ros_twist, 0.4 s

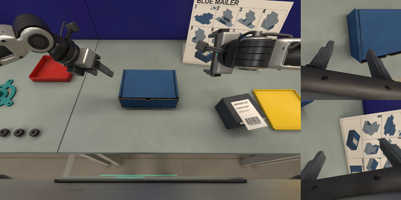R 508 -218 196, 79 0 -61, 61 0 79, 110. L 447 178 161, 31 -36 -88, -33 -91 25, 66. Base. Head 0 57. Camera 110 0 504, 54 0 -84, 0 -100 0

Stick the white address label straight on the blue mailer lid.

right_twist: {linear: {x: 0.000, y: 0.000, z: 0.000}, angular: {x: 0.00, y: 0.00, z: 0.00}}
right_gripper: {position: 0.110}
left_twist: {linear: {x: 0.001, y: 0.001, z: -0.001}, angular: {x: 0.00, y: 0.01, z: 0.00}}
left_gripper: {position: 0.066}
cmd_vel: {linear: {x: -0.018, y: 0.000}, angular: {z: -0.059}}
head: {pan: 0.00, tilt: 0.00}
